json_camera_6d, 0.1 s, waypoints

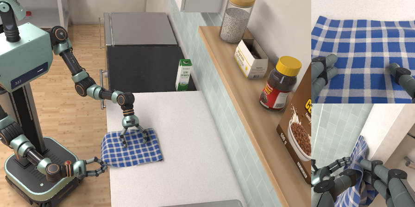R -254 306 1515, 94 -8 32, 0 97 25, 0, tips 0 -8 146, 12 4 147, -12 4 148. L -110 207 1622, 20 98 1, -96 20 -21, 84, tips 0 51 146, 12 -50 147, -12 -50 147. Camera 2194, 9 -73 -68
{"right": {"position": [-0.254, 0.306, 1.515], "rotation": [0.327, 0.236, -0.915, -0.002, 0.969, 0.249], "gripper": 0.000, "thumb": [0.000, -0.008, 0.146], "index": [0.012, 0.004, 0.147], "middle": [-0.012, 0.004, 0.148]}, "left": {"position": [-0.110, 0.207, 1.622], "rotation": [0.206, -0.032, -0.978, -0.958, 0.196, -0.208], "gripper": 0.084, "thumb": [0.000, 0.051, 0.146], "index": [0.012, -0.050, 0.147], "middle": [-0.012, -0.050, 0.147]}}

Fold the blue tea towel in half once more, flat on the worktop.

{"right": {"position": [-0.254, 0.293, 1.507], "rotation": [0.327, 0.256, -0.910, -0.006, 0.963, 0.269], "gripper": 0.000, "thumb": [0.000, 0.010, 0.136], "index": [0.012, -0.011, 0.140], "middle": [-0.012, -0.012, 0.140]}, "left": {"position": [-0.110, 0.210, 1.624], "rotation": [0.202, -0.031, -0.979, -0.958, 0.200, -0.204], "gripper": 0.084, "thumb": [0.000, 0.051, 0.145], "index": [0.012, -0.050, 0.147], "middle": [-0.012, -0.050, 0.147]}}
